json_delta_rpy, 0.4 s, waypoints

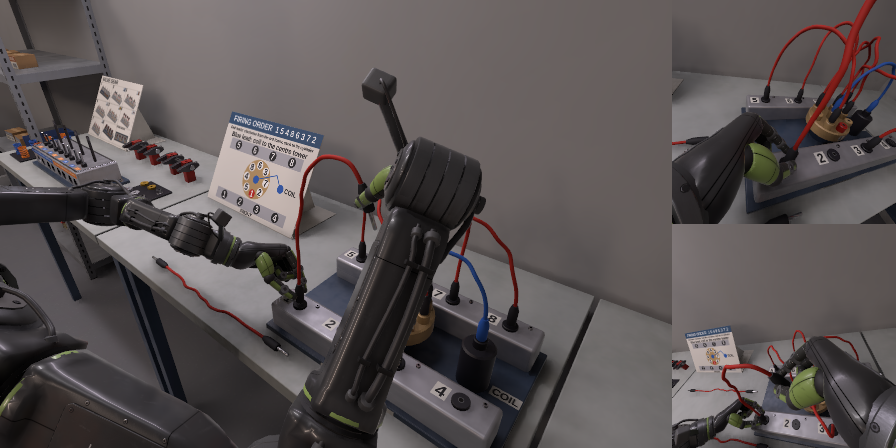R 474 -367 357, 10 80 -59, 99 -13 -2, 4, tips 13 33 124, 16 58 126, 6 46 62, -10 43 56, -22 43 50. L 473 -200 105, 0 -77 -64, -100 0 0, 5, tips 16 -31 125, 16 -58 126, 6 -45 62, -10 -43 56, -22 -42 51. Base. Camera 69 -655 602, 65 57 -50, 65 -76 -2

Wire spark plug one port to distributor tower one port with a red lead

{"right": {"position": {"x": 0.5, "y": -0.7, "z": -0.5}, "rotation": {"roll": 0.1, "pitch": 0.0, "yaw": 0.0}, "grip": 0.00, "thumb": {"thumb_x": 4.4, "thumb_y": 22.4, "thumb_z": -7.9}, "index": {"index_x": 3.9, "index_y": -22.7, "index_z": -9.4}, "middle": {"middle_x": -0.1, "middle_y": 0.0, "middle_z": 0.2}, "ring": {"ring_x": -0.1, "ring_y": 0.1, "ring_z": 0.1}, "little": {"little_x": 0.4, "little_y": 0.0, "little_z": 0.0}}, "left": {"position": {"x": 0.2, "y": -1.9, "z": 0.9}, "rotation": {"roll": -0.5, "pitch": -0.8, "yaw": -0.1}, "grip": 0.20, "thumb": {"thumb_x": -0.8, "thumb_y": 9.0, "thumb_z": -0.7}, "index": {"index_x": -1.0, "index_y": -11.4, "index_z": -0.7}, "middle": {"middle_x": 0.0, "middle_y": 1.2, "middle_z": 6.4}, "ring": {"ring_x": 0.0, "ring_y": 1.8, "ring_z": 5.4}, "little": {"little_x": 0.6, "little_y": 1.7, "little_z": 4.7}}, "base": {"forward": 0.3, "left": 0.3, "turn_left": 0.0}}
